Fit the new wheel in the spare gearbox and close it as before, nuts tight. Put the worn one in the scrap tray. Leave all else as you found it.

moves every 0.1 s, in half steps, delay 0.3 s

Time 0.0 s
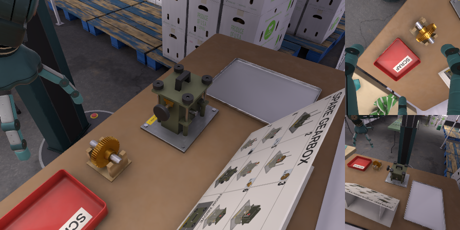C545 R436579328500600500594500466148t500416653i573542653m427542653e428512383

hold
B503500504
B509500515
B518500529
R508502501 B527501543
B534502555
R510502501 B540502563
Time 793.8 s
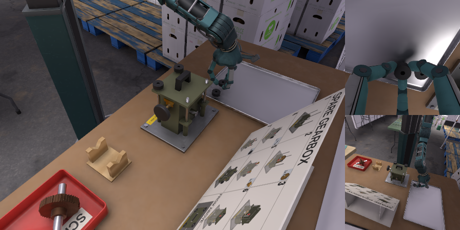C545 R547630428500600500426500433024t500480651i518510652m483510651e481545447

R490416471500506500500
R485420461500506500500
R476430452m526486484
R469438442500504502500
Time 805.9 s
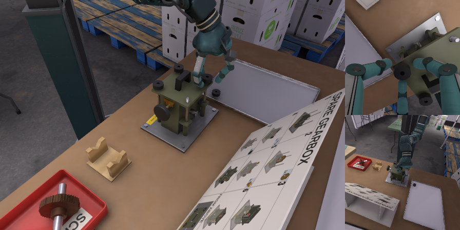C545 R525601391500600500400500499046t500469652i527516652m473516652e466548441

R502498500502438500500
R500498500502462500500
hold
hold
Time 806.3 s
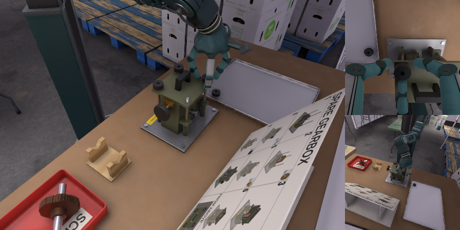C545 R525601391500600499415500447046t500469652i527516652m473516652e471544434

hold
hold
R500500498t500502500i499499500m502499500
Rt500508500i494497500m507496500
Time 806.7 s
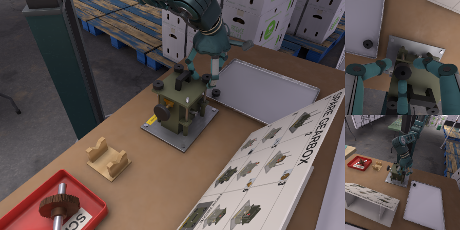C545 R525601391500600500422501437046t500469652i527516652m473516652e471544433

Rt500511500i491495500m510494500
Rt500510500i491495501m509495500
Rt500505500i497498500m504497500
Rt500499500i496498500m500500499
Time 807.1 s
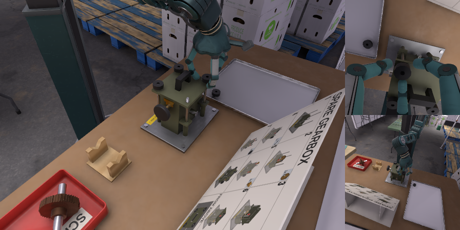C545 R525601391500600500422500438038t500474652i525514652m476514652e471544433

Rt500510495i489493494m513493493
Rt500520490i477487486m525486485
R500500500500502500500t500522489i476486484m526485484
R500500500500516500500t500519491i479488488m523487487
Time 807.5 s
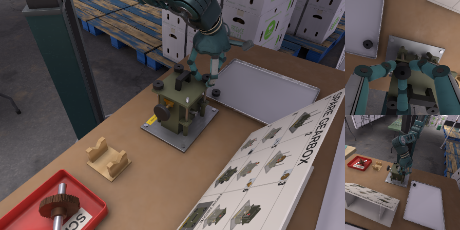C545 R525601391500600500422500438027t500478653i519511652m481511652e471544433

R502500500498532500500i479488488
R502500500498552500500
R502500500500568500500
R502500500500572500500
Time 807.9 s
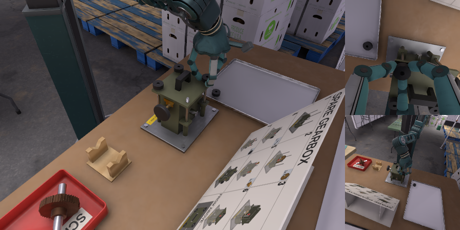C545 R525601391500600500415500448024t500479652i518510651m483510652e470545435

R502500500500574500500
R500500500498574500500
R500500500498574500500t500521490i478487487m524485486
R500500500500574500500t500520491i480488488m522486487
